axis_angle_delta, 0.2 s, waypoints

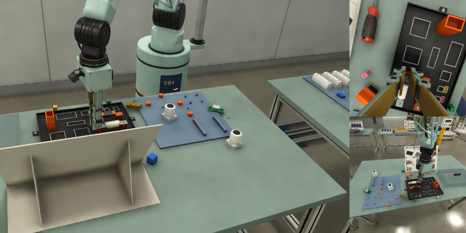R 617 -508 856, 0 0 -100, -99 -13 0, 13. Base. Camera 1671 -719 1617, -74 37 -56, 38 92 10

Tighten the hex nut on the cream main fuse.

position: 0.9 0.5 0.0; rotation: 0.00 -0.01 1.00 40.2; gripper: 1.3
